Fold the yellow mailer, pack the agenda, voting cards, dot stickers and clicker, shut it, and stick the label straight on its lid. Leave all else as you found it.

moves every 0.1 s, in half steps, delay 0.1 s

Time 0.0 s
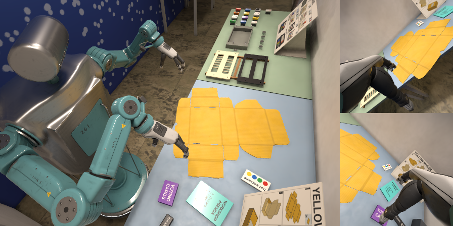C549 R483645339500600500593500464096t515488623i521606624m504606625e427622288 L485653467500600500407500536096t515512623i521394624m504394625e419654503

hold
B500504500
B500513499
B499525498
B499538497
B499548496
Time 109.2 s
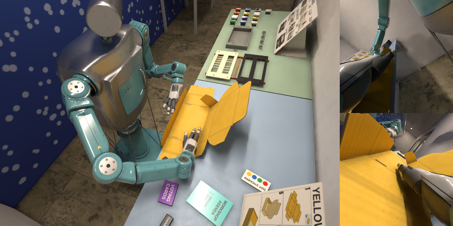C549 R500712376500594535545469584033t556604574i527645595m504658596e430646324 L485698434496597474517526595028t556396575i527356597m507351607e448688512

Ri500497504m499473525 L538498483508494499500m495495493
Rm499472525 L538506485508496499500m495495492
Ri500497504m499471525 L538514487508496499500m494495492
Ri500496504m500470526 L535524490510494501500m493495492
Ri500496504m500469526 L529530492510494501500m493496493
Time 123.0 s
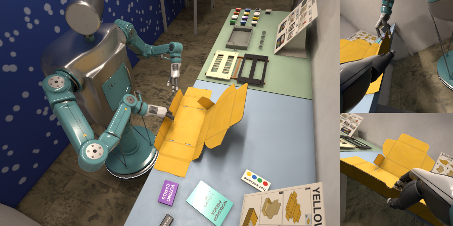C549 R475687409530592526592479466026t515525624i521563625m504568625e415644336 L486698483494600493497507600030t556396575i526357597m505346602e436674549

Rt500504500i500495500m500495500
Rt500505500i500495500m500495500
Rt500505500i500495500m500495500
Rt499505500i500494500m500495500
Rt499505500i500494500m500495500
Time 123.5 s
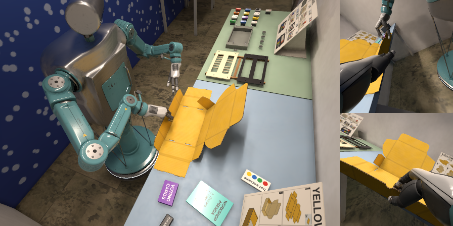C549 R475687409530592526592479466011t515532624i521555626m504560626e415644336 L486698483494600493497507600030t556396575i526357597m505346602e436674549

Rt500505500m500494500
Rt500505500m500494500
Rt500505500m500494500
Rt500504499i500496499m500499499
Rt502515494i499487495m500496497
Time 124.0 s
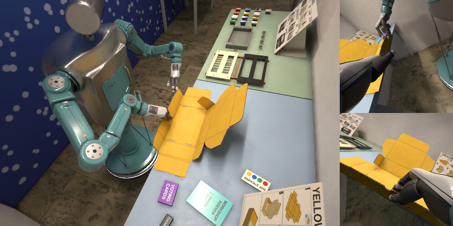C549 R475687409530592526592479466001t515536625i521552626m504553626e415644336 L486698483494600493497507600030t556396575i526357597m505346602e436674549

Rt503526488i498480491m501493495
Rt504530485i498478489m501491495
hold
Rt504530485i497477488m500491495
Rm500491496
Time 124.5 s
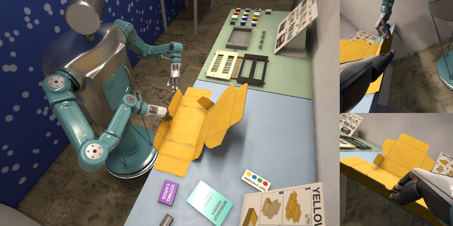C549 R475687409530592526592479466000t515538624i521550626m505552624e415644336 L486698483494600493497507600030t556396575i526357597m505346602e436674549

hold
R502500500500500502500
R506500501501498504500
R514500500503496508500
R518498498502496512500e514476498
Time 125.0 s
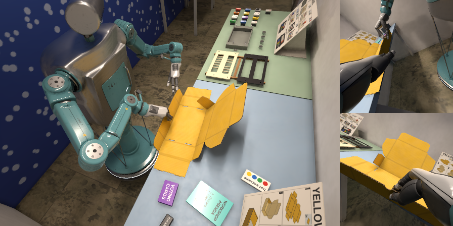C549 R476687410528592527592481467000t515538624i521550625m505551624e415643336 L486698483494600493497507600030t556396575i526357597m505346602e436674549

R520500499502496514500
R520500499504496513500
R518500498504496513500
R518500498504496515500
R520500501504494515500
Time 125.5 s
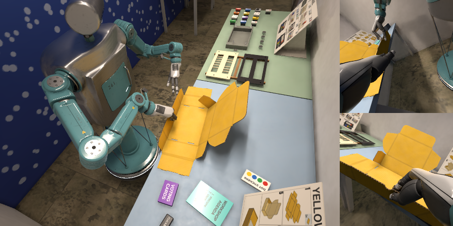C549 R481687409515594531595495470000t515538624i521550625m505551624e419637336 L486698483494600493497507600030t556396575i526357597m505346602e436674549

R518500500504496513500
R516500500505496511500
R514500500503496508500
R508502499
R502508500
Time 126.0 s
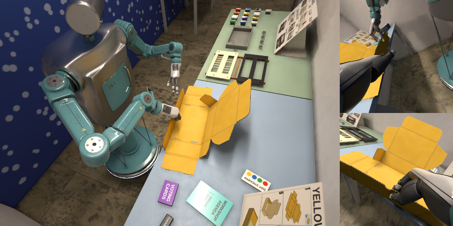C549 R484687409505594534596504473000t515538624i521550625m505551624e421634336 L486698483494600493497507600030t556396575i526357597m505346602e436674549

Rm500493496
hold
R500508500500500502500
hold
hold
R498510500 L506500499
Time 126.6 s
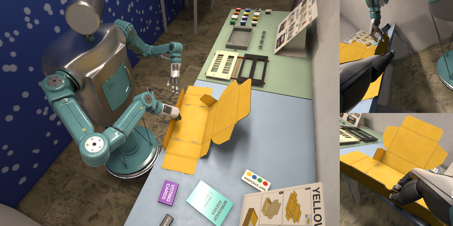C549 R484687409505594534596504473000t515538624i521549625m505551624e421635336 L486698483494600493497507600030t556396575i526357597m505346602e436674549

R498514500 L515498496500502500500
R498516500 L529496492502502502500e532502486
L539494491502504502500
L546492490504504502500
Rt504531485m500494497 L547490492506504503500
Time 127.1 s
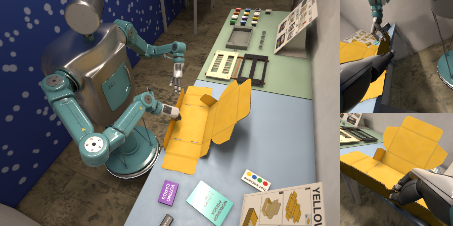C549 R484687409506594534596504473000t516538624i521549625m505551624e421635336 L491697481493600494498506600030t556396575i526357597m505346602e443674547

L548490488505504505500
L547490482505504505500m498500500
L540490473506504503500
L534490468508504503500m497499499
L529488463510506503500m496499499
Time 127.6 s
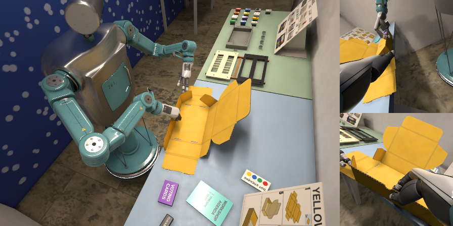C549 R484687409506594534596504473000t516538624i521549625m504551624e421635336 L502695477489599500503501600029t556396575i526357597m506347603e458671541

L523486461510508503500
L518484456512510502500m498499498
L514484453514510502500
L510484455516512502500e554476458
Ri497477488m500495498 L506484454516514502500e553466464
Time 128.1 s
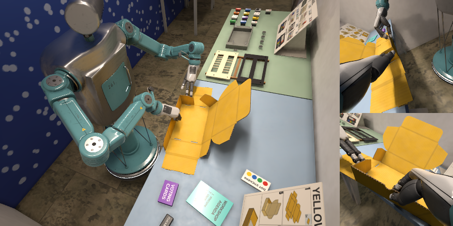C549 R484687409506594534596504473000t516538624i521549625m504551624e421635336 L507691467487599511511490599029t556396575i526357597m503348603e471668529

L500486456516514502500i500501501m501499499e549464466
L491486457516516502500m501500501e541468465
L486490464514514502500i501500501e532474470
L485492474510510501500m501501501
L490496487504506501500i501499499e511490489
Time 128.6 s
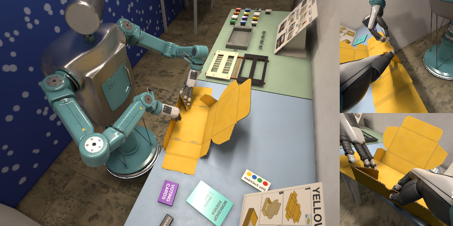C549 R484687409506594534596504473000t516538624i521549625m504551624e421635336 L506687457488595527524476594029t556396575i526359599m504346601e483660520

L497498496i501498497
Li502497497
hold
hold
hold
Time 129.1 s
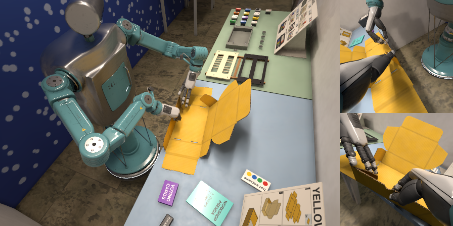C549 R484687409506594534596504473000t516538624i521549625m504551624e421635336 L505686455489595530527474593030t556396575i527355596m504347602e485659519

L497500496502502500500i501502502
L494502497e505490507
L512506518494494501500i501501501e501486536
Re502500500 L531512540484484500500i501499498
L528514548482482498500i501498497
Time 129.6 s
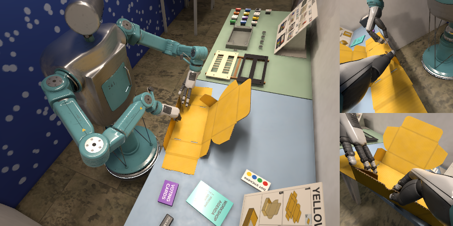C549 R484687409506594535596504473000t516538624i521549625m504551624e421635336 L506687457488596527524477594029t556396575i527357598m504347602e485657521

L513514544484486498500i500498497
L503514543484488498500i500499499
L498516544484488498500i499501501
L493516541486488498500e455508553
L491518539488490498500
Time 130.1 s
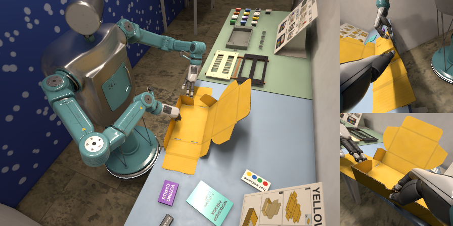C549 R484687409506594534596504473000t515538624i521549625m504551624e421634336 L508691469487599509510493599030t556396575i527356596m504347602e474659540

L494518531486494496500
L498518528485498494500
L502522532479502493500
L503528541475504491500
L500532546471504488500
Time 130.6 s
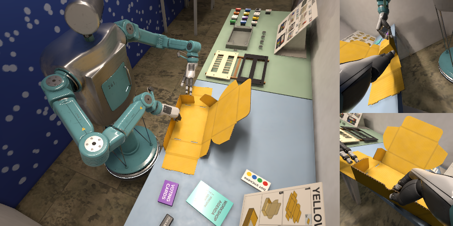C549 R484687409506594534596504473000t516538624i521549625m504551624e421634336 L507697478493599491509510599029t556396575i527357596m504347602e463659551

L496534550471506486500
L487538553474506483500
L479540554476508483500
L477544554476510483500
L482550550478510483500
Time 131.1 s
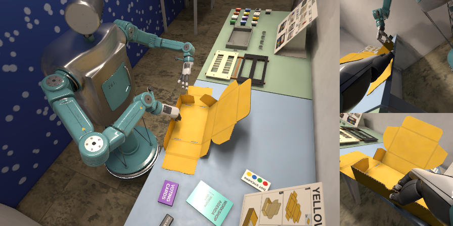C549 R484687409506594534596504473000t516538624i521549625m504551624e421634336 L505705490504595469517530594030t556396575i527357596m504347602e450661558

L493562537482506486500
Rt503531484i497476487m501496498 L507570523485506488500
L527564509489508491500
L544548500493510493500
L549528494498510498500
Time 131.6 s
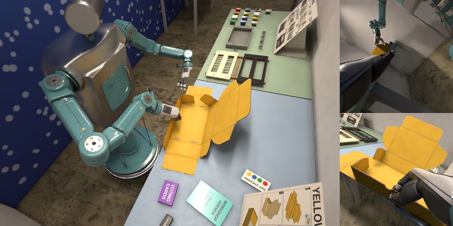C549 R484687409506594534596504473000t515538624i521549625m504551624e421634336 L508721496512588453528542586030t556396575i527357596m504347602e447669551

L541512493502510500500
L525504495
hold
hold
hold
L504492502
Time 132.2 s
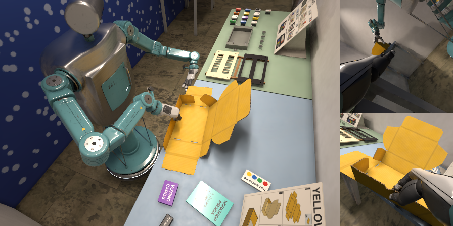C549 R484687409506594534596504473000t515538624i521549625m504551624e421634336 L513723495510588453532542585030t556396575i527357596m504347602e455669546

L503480504
L502466502502498502500
L502456500501498504500
Rm500497499 L501450496503498506500
L501448494503498508500m500500501
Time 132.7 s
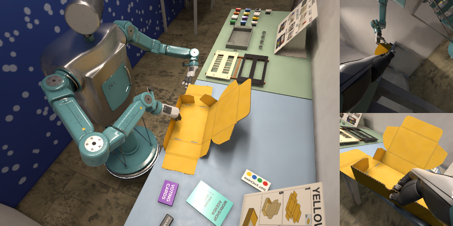C549 R484687409506594534596504473000t515538624i521549625m504551624e421634336 L514715496508589455530541586029t556396575i527357596m505347602e454667550

L503448490503498508500
L504450486503498506500m499500500
L504450480503498506500m499500500
L505452476505500507500m499500499
L504452472505500507500m499498498
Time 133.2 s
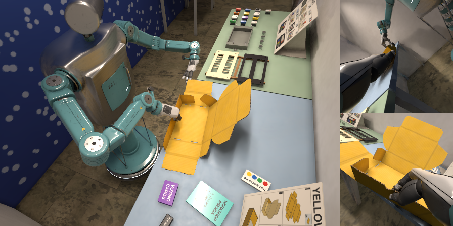C549 R484687409506594534596504473000t515538624i521549625m504551624e421634336 L514701492504591458526539588029t556396575i527357596m505349605e456663553

L500454470505500505500m499498497
L500456470507500505500m499496495
L500458470507502505500m499497496
L498460468507502505500m499496496
L496462465508500503500
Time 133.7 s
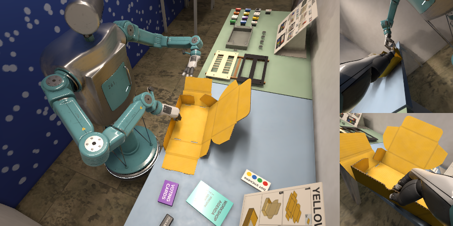C549 R484687409506594534596504473000t515538624i521549625m504551624e421634336 L514690485499594465525534591029t556396575i527357596m504347603e462659553

R500514498499500504500 L495466461508500503500m499498497
R500514498501500506500 L493468459507500505500m499497496
R502516498501500506500 L493472457507500505500m499498497
R502516498501500506500 L492476455508500503500m499499498
R502516498501500506500 L492480453508500503500m500501500
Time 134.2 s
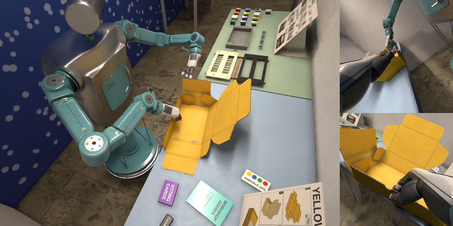C549 R485687409503593535596507473000t515538624i521549625m504551624e421633336 L511681475496596473524527593031t556396575i527357596m504345600e468658549

R502514498501500508500 L492484455506500503500
L493488461504500502500
R500516498499500506500 L493494473m500499500
L496498485m500501502
R498516500499500504500 Lm500500501
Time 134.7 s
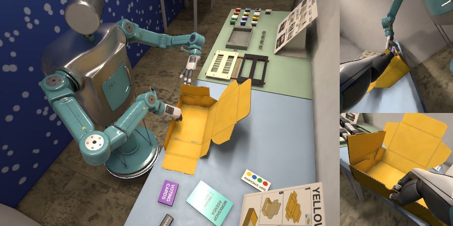C549 R485687409500593536596511473000t515538624i521549625m504551624e422633336 L509678466494597477524524594030t556396575i527357596m504346601e472658544

L502500498
hold
Li500500501
Lt510507504i499505506m500502502
Lt523531520i498513514m500511510
Lt515561538i496528523m500530520
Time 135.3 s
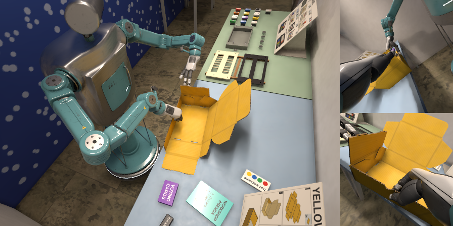C549 R485687409499593537596512473000t515538624i521549625m504551624e422632337 L509677465494597476524524594031t561400577i526359600m504348603e472658544

Lt482585545i496527519m500532518
Lt441587532m500533512
Lt445561513i498510505m500517504
Lt469529500i499508503m500514502
Lt492513497i499506503m500509501
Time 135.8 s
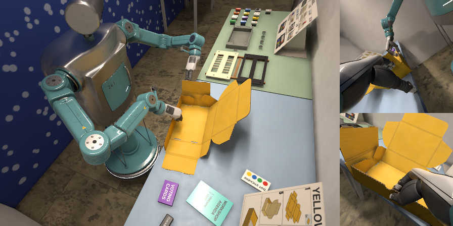C549 R485687409499593537596512473000t515538624i521549625m504551624e422632337 L509678465494597476524524594096t523505625i522389622m504390625e472658544

Lt494505498
hold
hold
Lm500499500
Ri497475487m500498500 Lm500498500
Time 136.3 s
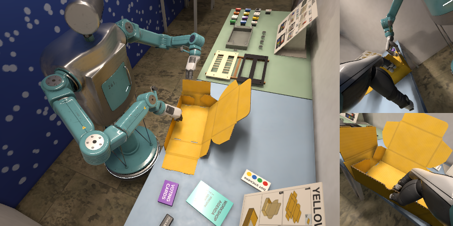C549 R485687409499593537596512473000t515538624i521549625m504551625e422632337 L509678465495597477524524594096t515512623i521394624m504397626e472658544

Lm500497500
Lm500496500
hold
Lm499497499
Lm499497499
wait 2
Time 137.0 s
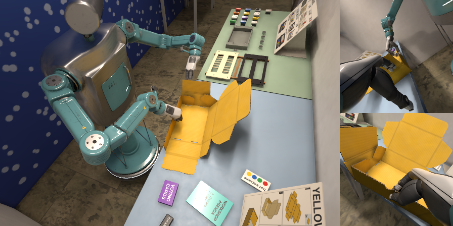C549 R485687409499593537596512473000t515538624i521549625m504551625e422632337 L509678465495597477524524594096t515512623i521394624m503394625e472658544

Lm500498500
hold
Lm501499500
hold
hold
hold
hold
hold
hold
Lm500501500
hold
Rm501497499
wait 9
Lm500499500
hold
hold
hold
hold
hold
L501498492498502502500t500490502i500508502m500504500
L502494486494502503500t500485502i500513502m500510500
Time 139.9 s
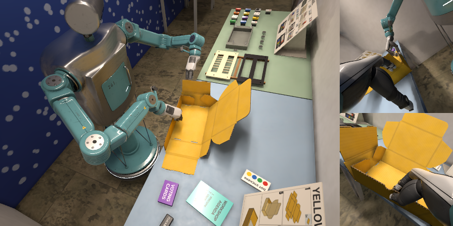C549 R485687409499593537595512473000t515538624i521549625m505551625e422632337 L509677464494597476524525594096t515511623i521396625m504395626e472658544

L501490480488502502500t500483501i500515501m500511500
L501488476485502504500i500510500m500511500
L502488472483502506500t500496500i500502499m500510500
L502486472483502504500t500499500i500503500m500505500
L502486472483502504500i500502500m500503500
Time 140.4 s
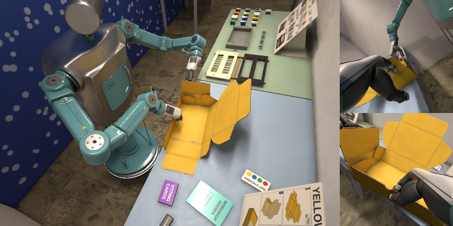C549 R485687409499593537595512473000t515538624i521549625m505551625e422632337 L509674458490593464525538589068t515494624i521410625m504412626e473661539

L502486472483502504500
L502488472483502506500
L502490472483500506500
L501494474483500504500
L501500476483500504500
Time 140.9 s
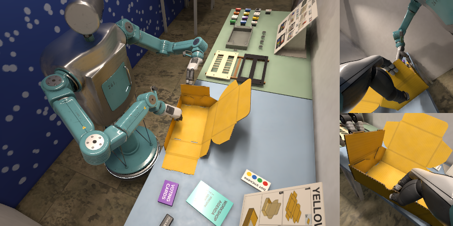C549 R485687409499593537595512473000t515538624i521549625m505551625e422632337 L509670450486585450524552582066t515494624i521412626m504413626e472665534

L503502476485500504500m499499499
L505504474487500504500
L506506470490500503500
L504510468494500501500i500498499
L504514468m501500501
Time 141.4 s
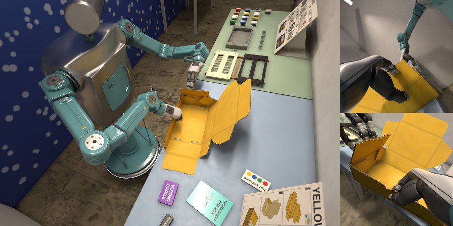C549 R485687409499593537595512473000t515538624i521549625m505551625e422632337 L509671443483579441523561576065t515494624i521415626m503413625e472668528

L504518470i500497500
L504522470500500500500i500496500
L505524472
L507526477i501500500m499499500
L508528481i500501500
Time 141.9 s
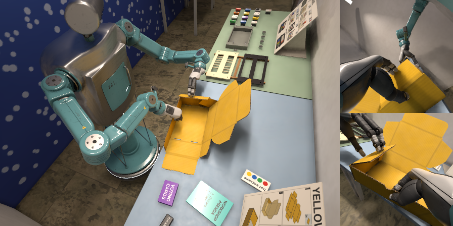C549 R485687409499593537595512473000t515538624i521549625m505551625e422632337 L510676436483579441523562575067t515494624i521411625m505413625e473670522

L506526485i500502500
L503520488
L503514494
L502508496
Lm499501501
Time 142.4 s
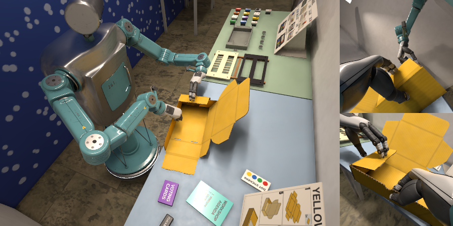C549 R485687409499593536595512473000t515538624i521549625m505551625e422632337 L511679434483579440523562575067t515494624i521413625m504411625e472671520

Lt500499500
hold
Lm499502501
hold
hold
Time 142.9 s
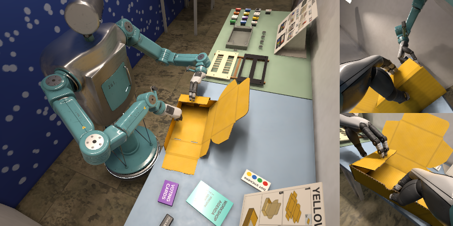C549 R485687409499593537595512473000t515538624i521549625m505551625e422632337 L511679434483578440523562575067t515494624i521413625m504411625e472671520

Lt499498500m499502501
Lm499503501
R498506500t502518493i498486494m500498499
R498490500t500502500i500499500m500499500
R500462502t500499500i499501500m500501500
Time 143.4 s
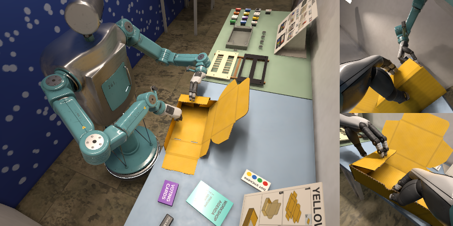C549 R485687409498593536595513472000t517536624i525549625m505551625e422632337 L511680434483578440523562575067t515494624i521413625m504411626e472671520

R503428504500498498500t499499499i496502500m500502500 Lm499504500
R514414502497498494500t500499499i499501500m500503500e514448498
R532418500491498489500t500498500i500502500m500503500 Lm500505499
R546426502488498482500t500493500i500514501m500509500 Lm500505499
R554430503489496478500t500488501i499515500m500513500 Lt501500500
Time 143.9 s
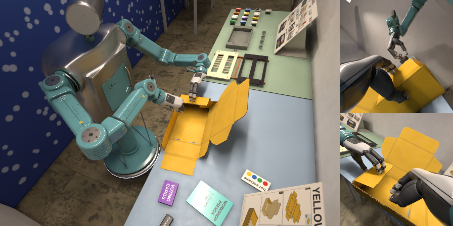C549 R490669409503594533596506474004t515534624i522552626m505555626e425623336 L511680433483579441523562575066t514493624i521413625m503412626e473671520

R558430501487496476500t500484501i499519500m499517500
R559430499487498476500t500482500i500518499m499518500 Lm501504500
R560432502487498476500t500481500i500519500m499519500e522462521
R562436502487498478500t500483500i500517500m500518500
R566444502488498480500t500490500
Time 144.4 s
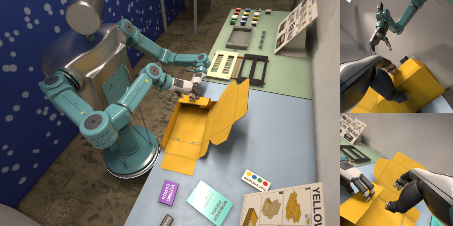C549 R508649409524595520595481477061t515507625i521584626m504584626e433612343 L511680433483579441523562575065t515493624i521413625m504413625e473671520

R576454502490498485500t500497500m500506500 Lm501503500
R583464498492500487500
R585468499491500489500e529482542
R585468501491500489500
R585470501491500489500
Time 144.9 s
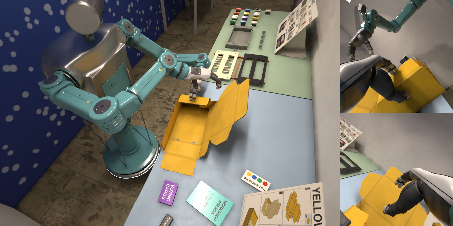C549 R529638409535593512593468480070t515504625i521589626m504589626e440607353 L511680433483579441523562575065t515493624i521413625m504413625e472670520

R587474499493500491500
R589472495493500491500 Lm500502500
R588478489493500491500
R585492482495500493500
R575514479
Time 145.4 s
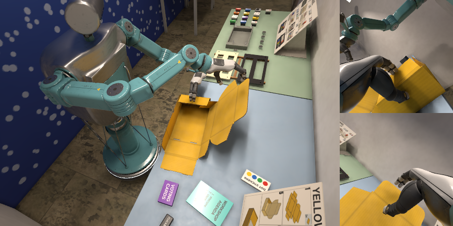C549 R552632406540591507591461483070t515504625i521589626m504589626e448606370 L511680434483579441523562576065t515493624i521413625m504413625e472670520

R561538481
R542550487
R521552495
R506540497 Lm500502500
R502522498e501506496
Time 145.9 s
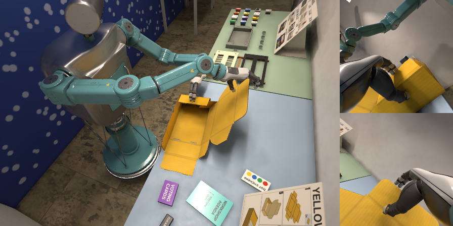C549 R562642404541591507590461483070t515504625i521589626m504589626e451613379 L511680434483579441523562575065t515493624i521413625m504413625e472670520

R500508498 Lm500501500
hold
hold
R497504496500502498500
R491508493
